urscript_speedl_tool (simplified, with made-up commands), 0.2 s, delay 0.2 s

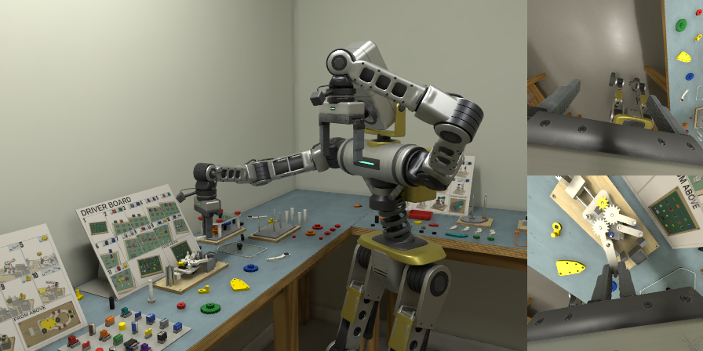R -197 490 1550, 0 100 0, -50 0 87, 12. L 178 167 1129, 0 100 0, -50 0 87, 110. Base. Camera 629, 0 19 98, 100 2 0

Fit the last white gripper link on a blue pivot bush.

right: speedl(in_tool([-0.004, -0.012, 0.120, -0.04, -0.01, 0.00]), a=5)
right: rq_move(255)
left: speedl(in_tool([0.000, 0.000, 0.000, 0.00, 0.00, 0.00]), a=5)
left: rq_move(0)
set_base([0.000, 0.000, 0.00])
